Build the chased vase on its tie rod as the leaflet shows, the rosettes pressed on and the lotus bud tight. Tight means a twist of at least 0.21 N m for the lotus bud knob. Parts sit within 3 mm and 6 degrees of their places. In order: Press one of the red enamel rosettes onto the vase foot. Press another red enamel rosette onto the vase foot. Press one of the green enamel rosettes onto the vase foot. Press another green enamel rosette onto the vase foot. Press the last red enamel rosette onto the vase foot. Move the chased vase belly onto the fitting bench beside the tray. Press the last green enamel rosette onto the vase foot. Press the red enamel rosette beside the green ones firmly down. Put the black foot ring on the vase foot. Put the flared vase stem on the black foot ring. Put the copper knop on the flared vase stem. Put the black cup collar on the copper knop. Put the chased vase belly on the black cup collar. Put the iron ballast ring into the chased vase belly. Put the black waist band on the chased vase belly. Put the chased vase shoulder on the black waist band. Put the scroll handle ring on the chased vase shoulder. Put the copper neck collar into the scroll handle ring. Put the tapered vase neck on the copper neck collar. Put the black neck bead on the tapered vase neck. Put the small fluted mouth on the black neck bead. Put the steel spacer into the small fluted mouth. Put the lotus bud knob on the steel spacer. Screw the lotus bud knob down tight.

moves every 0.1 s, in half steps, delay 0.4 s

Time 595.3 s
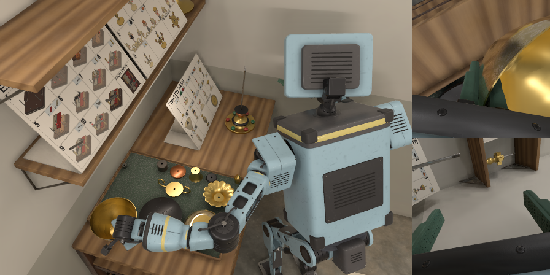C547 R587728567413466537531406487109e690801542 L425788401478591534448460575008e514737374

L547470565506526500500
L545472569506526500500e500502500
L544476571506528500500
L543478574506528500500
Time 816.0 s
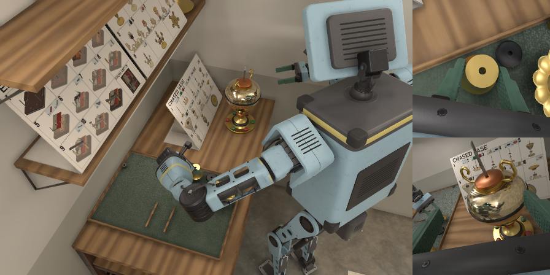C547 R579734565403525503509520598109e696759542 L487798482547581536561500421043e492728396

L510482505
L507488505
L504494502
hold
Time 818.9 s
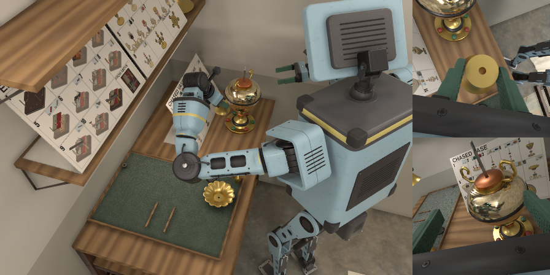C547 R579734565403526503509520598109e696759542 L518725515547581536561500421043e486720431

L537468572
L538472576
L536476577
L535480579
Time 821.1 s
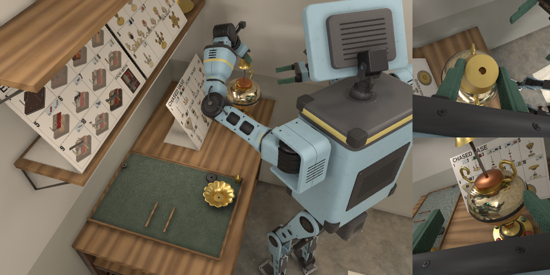C547 R579734565403525503509520598109e696759542 L543715570547580536561500421043e510707483

hold
L500502500e495496497
L500504500
L500504500
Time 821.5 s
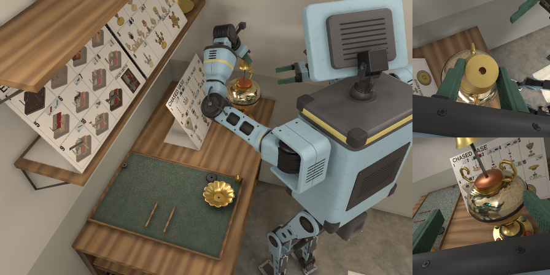C547 R579734565403525503509520598109e696759542 L543715570547580536561500421043e510708483

L500502500
L500504500
L500506500
L500508500
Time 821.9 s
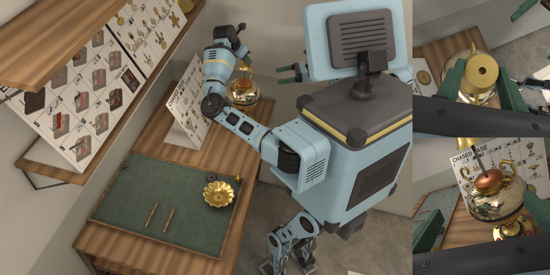C547 R579734565403526503509520598109e696759542 L543717570547581536561500421043e509708482

L499508498
L499508498
L499508498
L500510500
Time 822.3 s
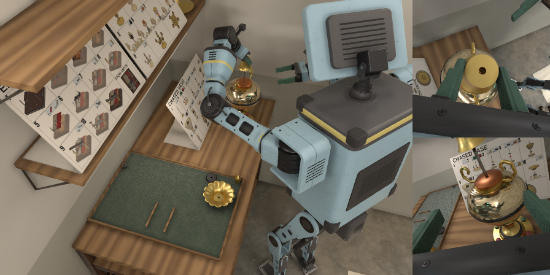C547 R579734565403525503509520598109e696759542 L543718570547580536561500421043e509709482

L500512500
L500512500
L500510500
L500510500
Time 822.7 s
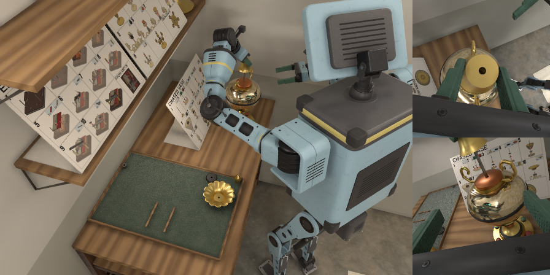C547 R579734565403525503509520598109e696759542 L543720570547580536561500421043e508710482

L500510500
L500510500
L502510499
L502512499
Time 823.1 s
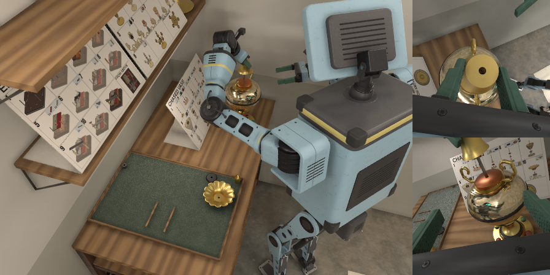C547 R579734565403526503509520598109e696759542 L543722570547580536561500421043e508712481

L500510500
L500510500
L500512500
L500512500
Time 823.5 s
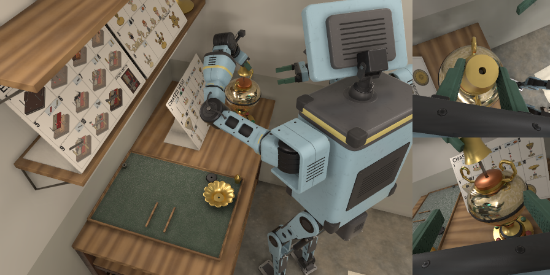C547 R579734565403525503509520598109e696759542 L543725570547580536561500421043e508713481

L500510500
L500508500
hold
hold
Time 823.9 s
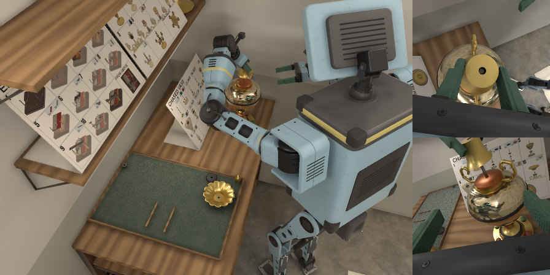C547 R579734565403525503509520598109e696759542 L543727570547580536561500421043e508715480

hold
L500500500
L500504500
L500510500
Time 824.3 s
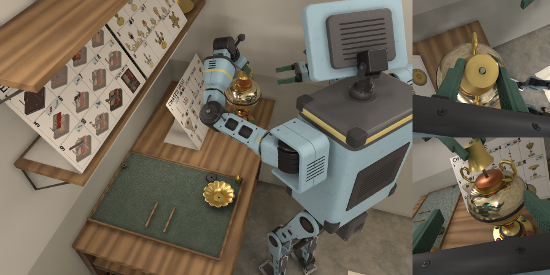C547 R579734565403525503509520598109e696759542 L543729570547580536561500421043e508715480

L500514500
L500518500
L500522497
L500522497
L500518500
L500514500
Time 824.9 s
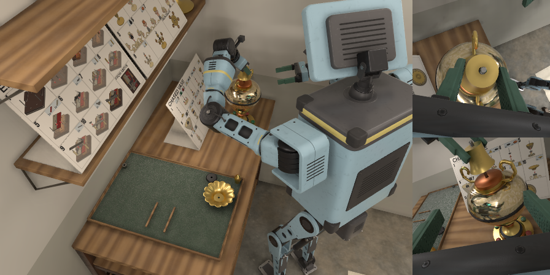C547 R579734565403525503509520598109e696759542 L543731570547580536561500421043e508717480

L500510500
hold
hold
L500500500
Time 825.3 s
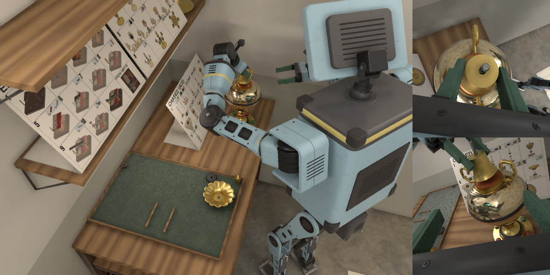C547 R579734565403526503509520598109e696759542 L543735570547580536561500421043e508719479

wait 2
L500500500
hold
L500502500
L500504500
hold
L500502500
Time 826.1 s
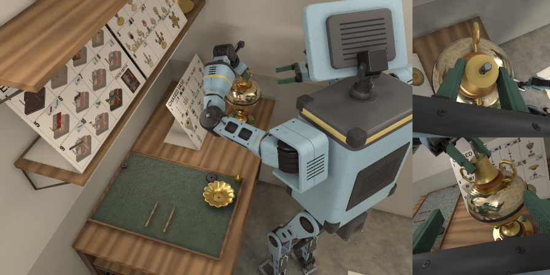C547 R579734565403525503509520598109e696759542 L543737570547580536561500421043e508720479

L499502498
L499504498
hold
L500504500
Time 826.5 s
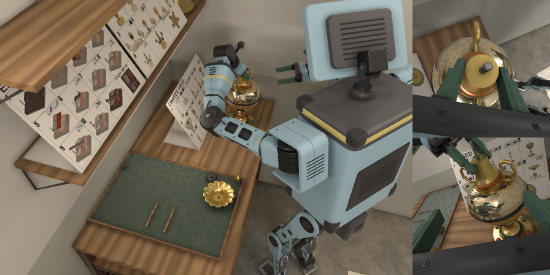C547 R579734565403525503509520598109e696759542 L543738570547580536561500421043e508721479

hold
hold
L500500500
hold
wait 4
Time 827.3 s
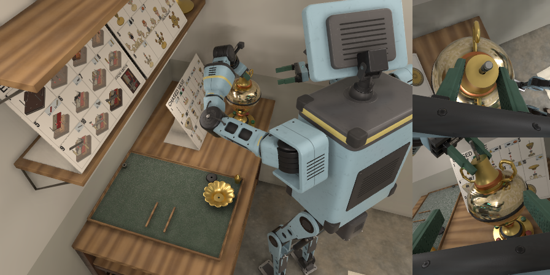C547 R579734565403526503509520598109e696759542 L543738570547580536561500421043e508721478

hold
hold
L500500500500500500520
hold
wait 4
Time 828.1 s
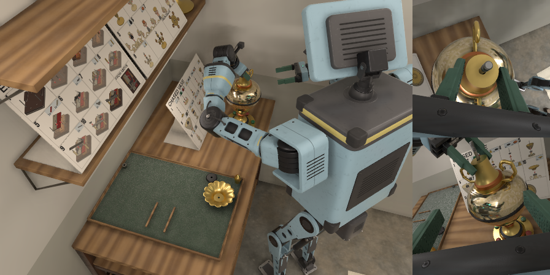C547 R579734565403525503509520598109e696759542 L543738570547580536561500421058e508721478

L499498498
L493490495
L488478492
L480458486
L472442480
L468438472498498501500
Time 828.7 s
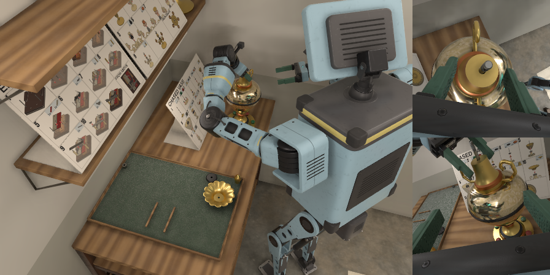C547 R579734565403525503509520598109e696759542 L543737570547580536561500421063e508720478

L465450464497496503500
L464478449495492504500
L462506435494486505500
L463524421492484507500
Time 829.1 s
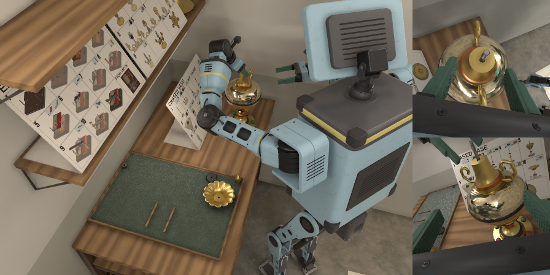C547 R579734565403525503509520598109e696759542 L538728566547580536561500421063e505717477

L468526421494486505500
L483516451495492504500
hold
L501500502
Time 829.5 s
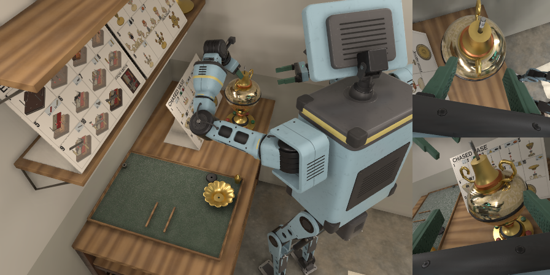C547 R579734565403525503509520598109e696759542 L530725554541583537567499426063e499716469

hold
hold
L496502493500498500500
L485512462498492501500
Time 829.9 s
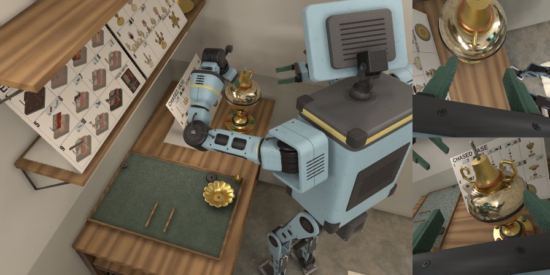C547 R579734565403525503509520598109e696759542 L527728545537585537571499430063e494718459

L473526430497488505500e471508424
L468534419494484505500
L471538422493484504503
L473546427493484504500
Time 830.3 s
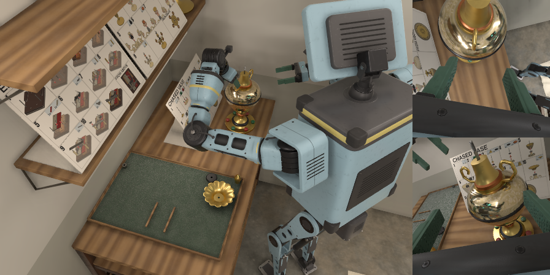C547 R579734565403525503509520598109e696759542 L526729542536586537573499432063e492719455

L475552432493484504497
L475556429493484504500
L475556429493484504500
L476560430493484504500
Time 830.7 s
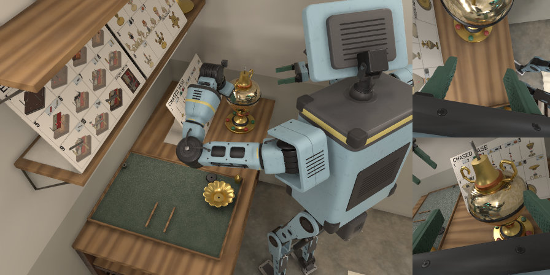C547 R579734565403526503509520598109e696759542 L519737525528588537581500441066e487721437

L477564435493484504500
L479566436493486504500
L480564438493486504500
L479566436493484504503
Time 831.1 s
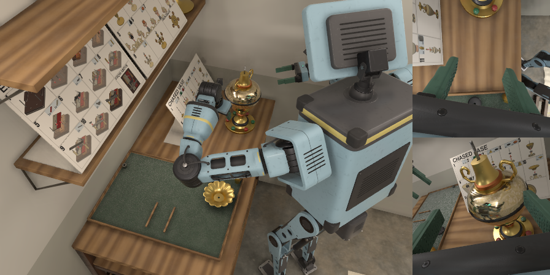C547 R579734565403525503509520598109e696759542 L514750510521591536587499452062e486722418

L478568439493484504500
L480568438494486502496
L481568436496488501500
L480570435496488501500
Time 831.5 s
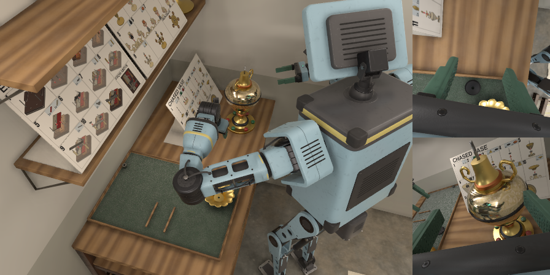C547 R579734565403525503509520598109e696759542 L510764496514593533593500462065e487718402

L481572436494488502500
L486576451494488502500
L491578468496490501500
L496570490497494500500
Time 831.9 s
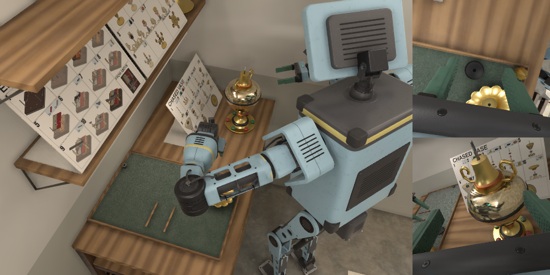C547 R579734565403525503509520598109e696759542 L505779482509595530596500472061e490711390

L502560506
L503544513
L503530513
L502516509
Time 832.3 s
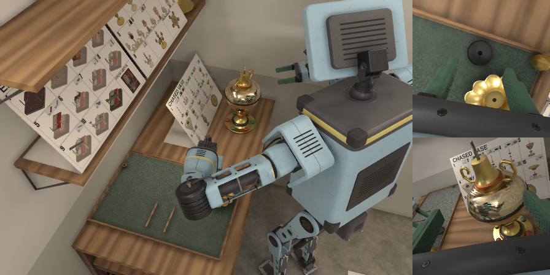C547 R579734565403526503509520598109e696759542 L503795475507596528598500478061e491712389

hold
hold
hold
L500500500
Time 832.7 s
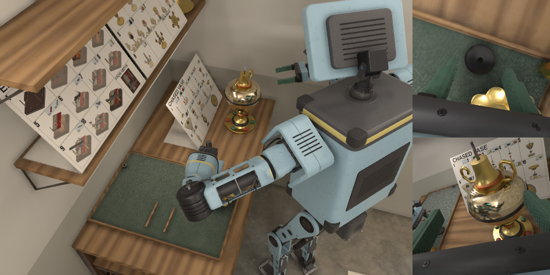C547 R579734565403526503509520598109e696759542 L504803477507596528598500479061e491719392

L500504500
L500508503
L500510503
L500510503
L500512503
L501512504
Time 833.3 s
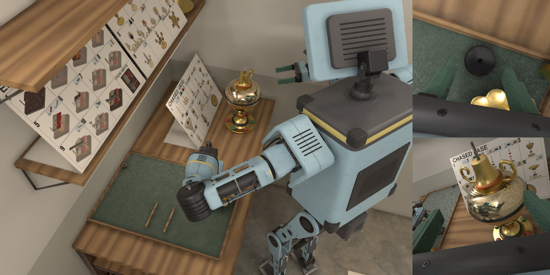C547 R579734565403525503509520598109e696759542 L504804477507596528598500479061e491720392

L501510504
L500510503498500501500
L500512503
L501510504
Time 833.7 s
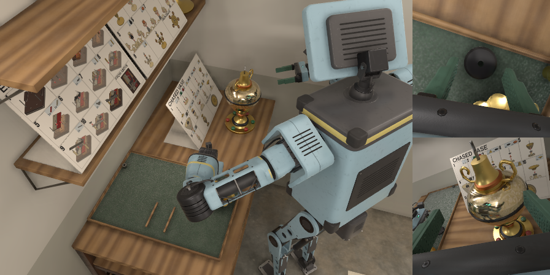C547 R579734565403525503509520598109e696759542 L504806478506596528598500478061e491722393

L501510504
L500510503e498502507
L501512502
L500510503
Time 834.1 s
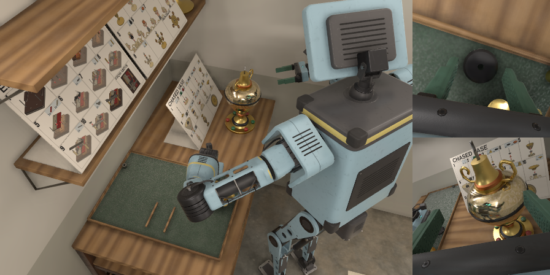C547 R579734565403525503509520598109e696759542 L504808479506596527598500478061e492724394

L501510502
L500508503
L501506502
hold
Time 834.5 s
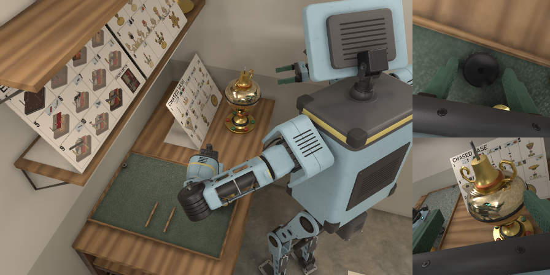C547 R579734565403525503509520598109e696759542 L504811480506596527598500479061e491725395

L500500500
hold
hold
L500500500500500500460
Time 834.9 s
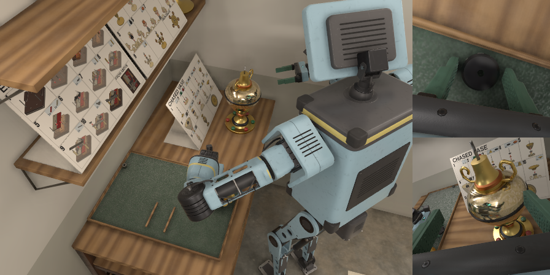C547 R579734565403525503509520598109e696759542 L504812480506596527598500478061e492726396

L500500500500500500460
L500500500500500500460
L500500500500500500490
L500500500500500500490
L500500500500500500490
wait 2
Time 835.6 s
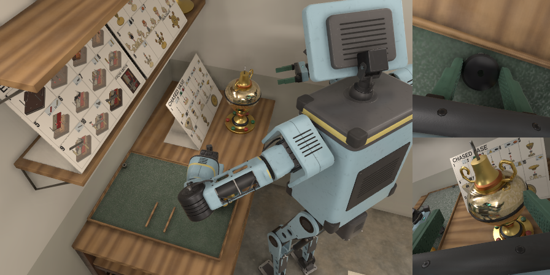C547 R579734565403525503509520598109e696759542 L504812480506596527598500478050e492726396

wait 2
L500494500
L500486500
L498476501
L500470500
L500462500
L498458501
L500462500
L500468500
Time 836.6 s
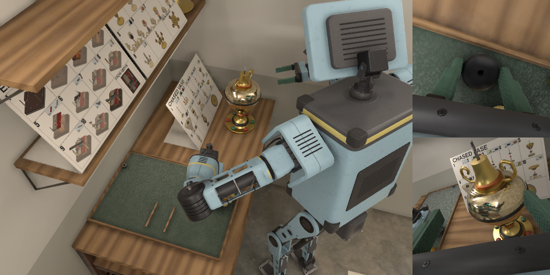C547 R579734565403525503509520598109e696759542 L504809480506596527598500479050e491724395

L501476502
L500484500
L500492500
hold
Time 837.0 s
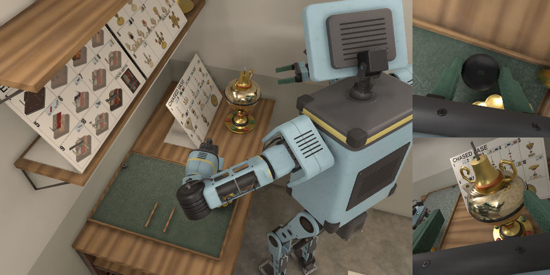C547 R579734565403525503509520598109e696759542 L504800480506596527598500478050e490719393

hold
hold
L501486502500502500500
L504472505
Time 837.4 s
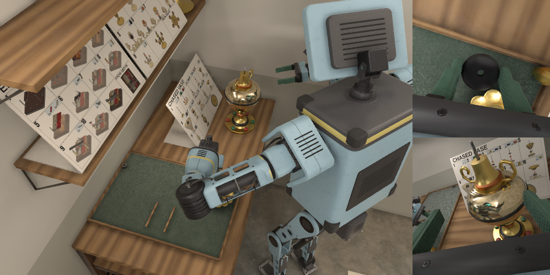C547 R579734565403525503509520598109e696759542 L504797480506596527598500478050e490718393

L507454508500504500500
L508442512500506500500
L510428518500508500500
L513422523500508500500
L514420528500508500500
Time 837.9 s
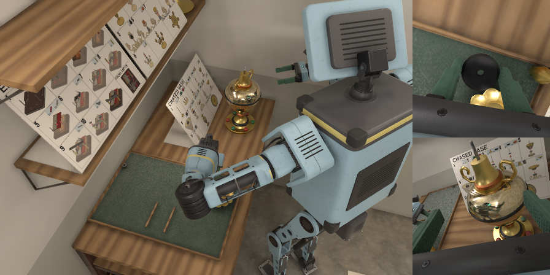C547 R579734565403525503509520598109e696759542 L505793481506596527597500477050e490716393

L515422529502510499500
L516424531502510499500
L516426534500508500500
L516428539500508500500
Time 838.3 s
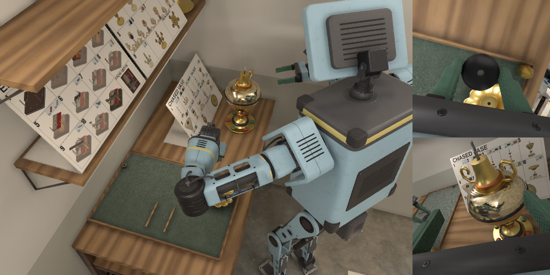C547 R579734565403525503509520598109e696759542 L507777485507596527596500472050e489715395

L516428545500508500500
L517428546500508500500
L520426549500508500500e490502583
L519430552500508500500
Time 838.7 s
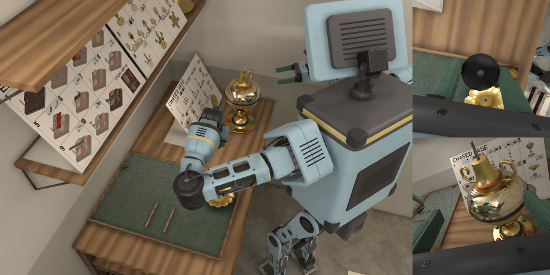C547 R579734565403525503509520598109e696759542 L511760492510596527594500465050e487717404

L522432555500510500500
L525434558500510500500
L523442560500508500500
L524448561500508500500e509466577
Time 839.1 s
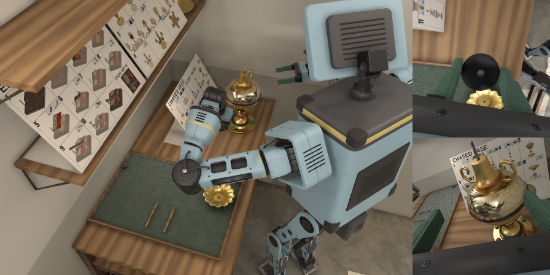C547 R579734565403526503509520598109e695759542 L514745502511596526592500460050e485719421

L524454561500508500500e510456569
L526458563501508502500e511452565
L528466566500508500500e517460565
L532466570502508499500
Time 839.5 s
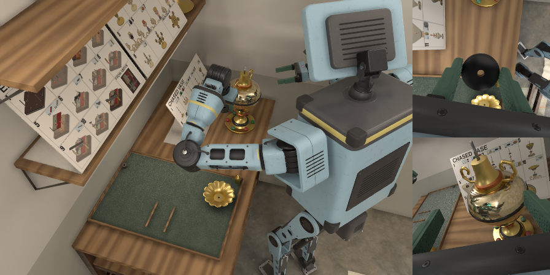C547 R579734565403526503509520598109e696759542 L519731515513596525588500453050e486714441

L537468572502508499500
L538474573501508502500
L539474578501508502500
L539482578501508502500
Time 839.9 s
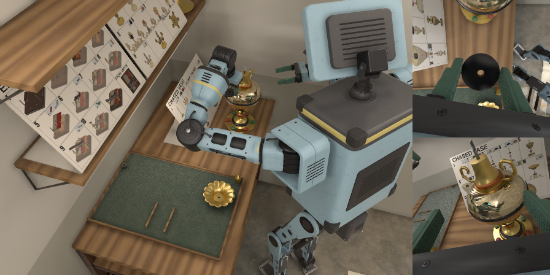C547 R579734565403525503509520598109e696759542 L525722529515596524585500448050e490705456

L536492577502506499500
L533500577502504499500
L530508577501504502500
L525512568
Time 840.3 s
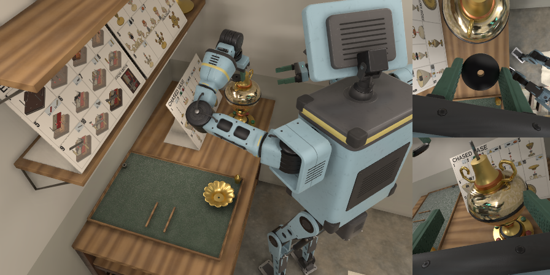C547 R579734565403526503509520598109e696759542 L533717546516596523582500443050e500701473

L522516555
L513516539502500499500
L507516523
L502510511
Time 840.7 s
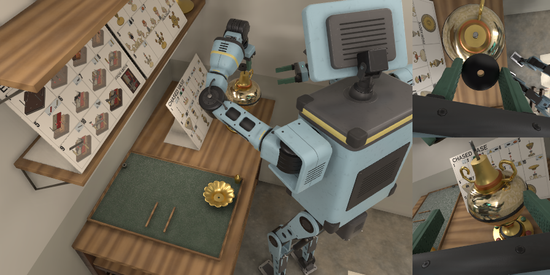C547 R579734565403526503509520598109e696759542 L541717562517596522580500439050e511698485

L500504503
hold
hold
L500502500
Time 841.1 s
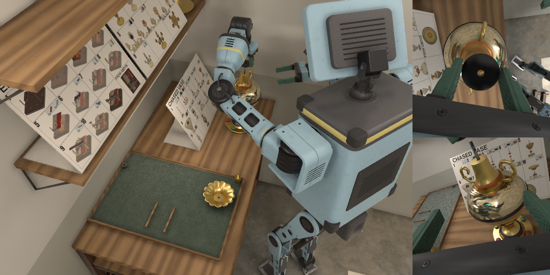C547 R579734565403526503509520598109e696759542 L543720570517596522579500439050e516698489

hold
L500502500
L498504501
L498504501
L498504501
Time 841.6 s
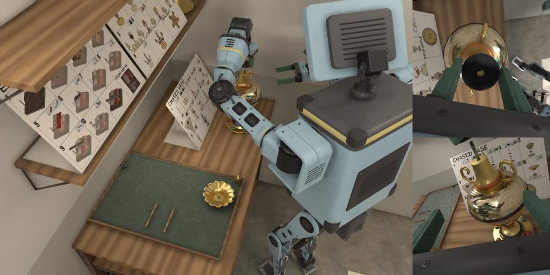C547 R579734565403525503509520598109e696759542 L543721570517596523580500439050e516698488

hold
hold
hold
L503500500
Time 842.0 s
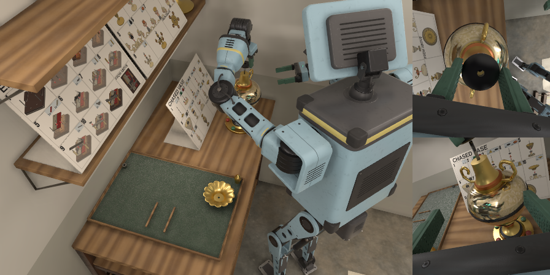C547 R579734565403526503509520598109e696759542 L543722570517596523580500439050e516698488

L503502500
hold
L500502500
L500504500
L500504500
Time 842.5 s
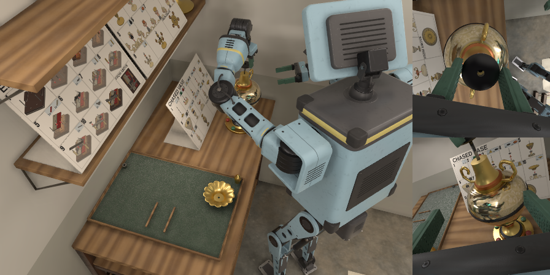C547 R579734565403525503509520598109e696759542 L543722570517596523580500439050e516699489

L500504500
hold
L500504500
hold
